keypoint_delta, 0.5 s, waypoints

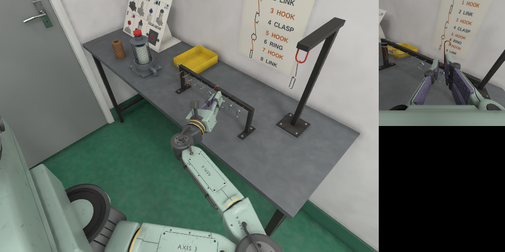R 67 563 628, 48 0 88, 85 -28 -46, 12. Base. Camera 738, -4 75 66, 100 5 0

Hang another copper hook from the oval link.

R704427369363498511362501545 B500500500
